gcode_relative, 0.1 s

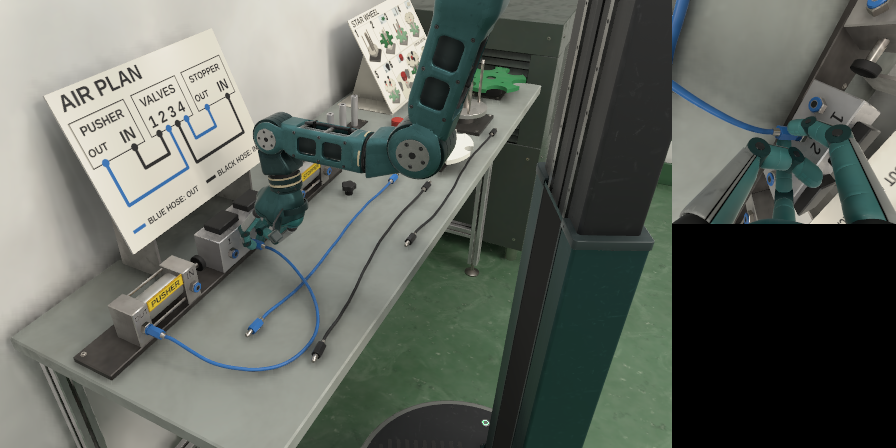R 440 -121 869, 47 -13 -87, 76 -44 47, 22, tips 0 29 105, 12 7 150, -12 7 149. Base. Camera 210 793 1534, 7 -83 -56, -100 -6 -3

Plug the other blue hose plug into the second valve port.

G91 G1 X1.1 Y0.6 Z-0.9 A-3.1 B1.7 C0.0 S6.9
